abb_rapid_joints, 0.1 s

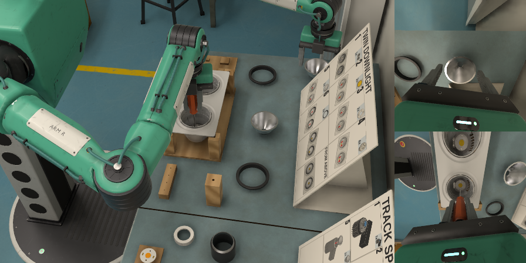R joints 83 28 -78 113 87 -100 -17, 490 -58 945, 0 1 -100, 98 20 0, 25. L joints 81 19 -79 41 -102 89 -79, 807 251 852, 0 0 -100, 98 -17 0, 87. Torso joints 573. Base. Camera 738 -957 1868, -18 65 -74, 98 19 -6
T_ROB_R: MoveAbsJ [82.8,28.0,-78.2,113.4,87.3,-99.9,-17.1], vmax, fine, tool0;
T_ROB_R: g_MoveTo 24.7;
T_ROB_L: MoveAbsJ [80.8,19.5,-78.5,41.2,-102.1,88.8,-79.0], vmax, fine, tool0;
T_ROB_L: g_MoveTo 86.5;
Set_torso [572.6];
Set_base [0.0,0.0,0.0];

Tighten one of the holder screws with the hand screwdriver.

T_ROB_R: MoveAbsJ [83.0,28.1,-78.0,113.5,87.6,-100.0,-17.1], vmax, fine, tool0;
T_ROB_R: g_MoveTo 0.0;
T_ROB_L: MoveAbsJ [80.8,19.5,-78.5,41.3,-102.1,88.8,-78.9], vmax, fine, tool0;
Set_base [0.0,0.1,0.0];
